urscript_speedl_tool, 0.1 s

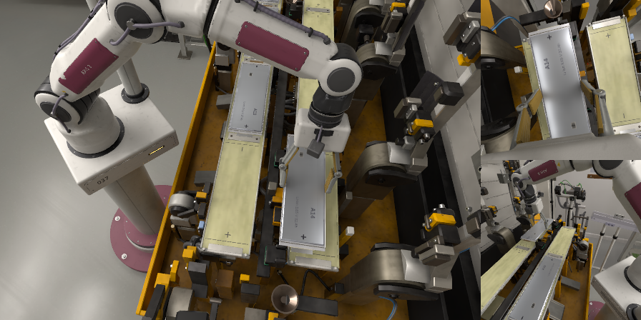R 155 633 327, -5 96 -29, -99 -1 15, 92. Camera 1014, 1 85 52, 100 -1 0

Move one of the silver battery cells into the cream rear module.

speedl(in_tool([-0.018, -0.062, 0.080, 0.00, 0.00, 0.00]), a=5)
rq_move(114)
